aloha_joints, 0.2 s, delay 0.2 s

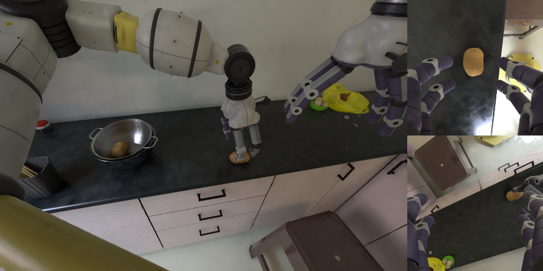R joints 102 29 -69 94 104 -115 -25, 649 -187 1180, 0 0 -100, -9 100 0, 202, tips 29 -117 235, 29 116 235, -29 116 235, -29 -116 235. L joints 116 23 -113 100 -69 66 -78, 680 55 962, 8 -14 -99, -85 -53 1, 97, tips 29 61 234, 29 -61 234, -29 -60 234, -29 61 234. Torso joints 580. Camera 150 28 1454, 71 25 -66, 34 -94 0
[2.033, 0.397, -1.965, 1.745, -1.204, 1.152, -1.365, 0.48, 0.029, 0.061, 0.234, 0.029, -0.061, 0.234, -0.029, -0.060, 0.234, -0.029, 0.061, 0.234, 1.786, 0.502, -1.213, 1.634, 1.810, -2.012, -0.443, 1.00, 0.029, -0.117, 0.235, 0.029, 0.116, 0.235, -0.029, 0.116, 0.235, -0.029, -0.116, 0.235, 0.580]

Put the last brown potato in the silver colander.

[2.034, 0.405, -1.979, 1.760, -1.219, 1.116, -1.361, 0.48, 0.029, 0.061, 0.234, 0.029, -0.062, 0.234, -0.029, -0.060, 0.234, -0.029, 0.061, 0.234, 1.788, 0.503, -1.211, 1.633, 1.811, -2.012, -0.444, 1.00, 0.029, -0.117, 0.235, 0.029, 0.116, 0.235, -0.029, 0.116, 0.235, -0.029, -0.116, 0.235, 0.579]
